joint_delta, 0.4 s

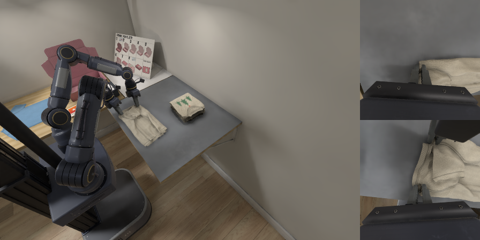R joints -47 66 17 76 -43 70 61, 369 190 821, 16 -19 -97, 34 -91 23, 11. L joints 20 42 29 92 -32 60 -156, 494 188 819, -7 -19 -98, 4 -98 19, 6. Torso joints 429. Base. Camera 225 -729 1582, 38 57 -73, 79 -61 -7

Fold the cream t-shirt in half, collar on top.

R499500499500500499501495 L501501500499500500499494 B500500500
